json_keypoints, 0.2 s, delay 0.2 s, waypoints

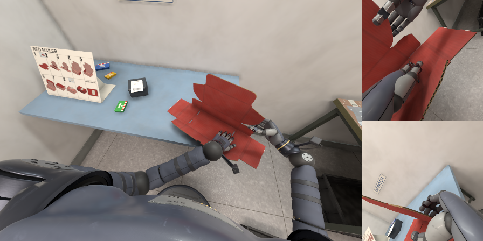R 502 -222 943, 11 99 3, 99 -11 -6, 44, tips 15 17 125, 21 76 126, 4 77 125, -13 77 122, -27 79 110. L 406 -121 783, 9 2 -100, -84 54 -7, 30, tips 55 -104 74, 27 -143 96, 4 -153 102, -18 -145 97, -40 -123 85. Base. Camera 118 18 1405, 56 14 -82, 24 -97 0
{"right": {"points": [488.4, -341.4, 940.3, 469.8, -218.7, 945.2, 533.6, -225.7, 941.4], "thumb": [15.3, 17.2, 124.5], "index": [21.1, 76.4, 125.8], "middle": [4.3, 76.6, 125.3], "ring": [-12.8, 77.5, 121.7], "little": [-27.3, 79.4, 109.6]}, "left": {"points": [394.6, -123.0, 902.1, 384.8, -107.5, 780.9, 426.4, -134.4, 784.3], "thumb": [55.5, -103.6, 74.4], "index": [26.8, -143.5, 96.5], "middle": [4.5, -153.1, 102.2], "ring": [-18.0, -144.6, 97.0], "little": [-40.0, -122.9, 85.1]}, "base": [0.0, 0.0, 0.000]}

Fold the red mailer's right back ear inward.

{"right": {"points": [519.9, -355.9, 934.9, 502.9, -233.4, 945.3, 565.0, -240.3, 936.3], "thumb": [15.4, 17.1, 124.5], "index": [21.0, 75.8, 125.3], "middle": [4.3, 76.4, 125.2], "ring": [-12.7, 76.8, 121.8], "little": [-27.3, 78.7, 109.4]}, "left": {"points": [399.3, -125.5, 890.8, 387.9, -108.7, 771.2, 418.2, -127.8, 771.0], "thumb": [55.2, -103.8, 74.5], "index": [26.9, -143.5, 96.1], "middle": [9.5, -133.2, 119.8], "ring": [-18.0, -144.5, 97.1], "little": [-40.0, -122.7, 85.2]}}
